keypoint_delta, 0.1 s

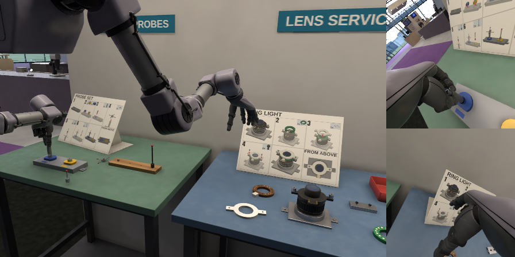R 189 279 1034, 0 100 7, 71 -5 70, 96, tips 15 -12 123, 26 105 124, 5 106 125, -16 106 122, -40 102 103. L -663 416 1155, 0 100 -1, 59 -1 -81, 10, tips 16 -33 124, 21 -58 125, 5 -58 125, -12 -43 56, -28 -40 51. Base. Camera 1399, 1 28 96, 100 -2 0

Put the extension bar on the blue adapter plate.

R500500500500500501500500501t500500500 L499500498488500507516500498t502485495i499508497m500507496r500500500l500501501 B500500500
